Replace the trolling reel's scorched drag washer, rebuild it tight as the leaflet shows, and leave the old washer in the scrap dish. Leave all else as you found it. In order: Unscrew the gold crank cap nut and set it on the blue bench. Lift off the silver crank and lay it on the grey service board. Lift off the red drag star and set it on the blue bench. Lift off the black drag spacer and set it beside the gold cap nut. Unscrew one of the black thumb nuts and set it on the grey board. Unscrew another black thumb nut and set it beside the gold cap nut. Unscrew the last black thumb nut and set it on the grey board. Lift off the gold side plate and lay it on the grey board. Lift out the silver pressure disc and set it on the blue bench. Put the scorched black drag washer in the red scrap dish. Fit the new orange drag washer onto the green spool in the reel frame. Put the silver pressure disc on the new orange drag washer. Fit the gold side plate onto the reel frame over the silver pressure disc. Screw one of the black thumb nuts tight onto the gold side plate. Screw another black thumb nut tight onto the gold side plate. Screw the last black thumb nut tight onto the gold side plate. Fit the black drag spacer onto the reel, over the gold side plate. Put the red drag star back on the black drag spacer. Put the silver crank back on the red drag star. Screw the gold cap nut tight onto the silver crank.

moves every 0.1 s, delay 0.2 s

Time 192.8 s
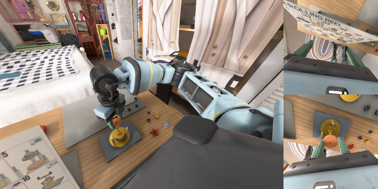C540 R475593313500600500544500590044e543550345 L396546244501600501574499567110e405491166 E458539

hold
R499502500
R498504500500499501500
R499504500500492501500
R500503500500485500500
R500503500500482500500
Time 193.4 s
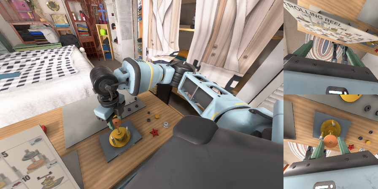C540 R474594313500600500543500590044e543550345 L396546244501600501574499567110e405491166 E458539

R500503500500482500500
R500502500500482500500
R500501500500482500500
R500502500500482500500
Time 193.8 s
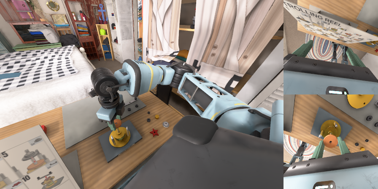C540 R474595313500600500519500598044e543551345 L396546244501600501574499567110e405491166 E458539

R500504500500483500500
R500505500500489500500
R500505500
R500505500
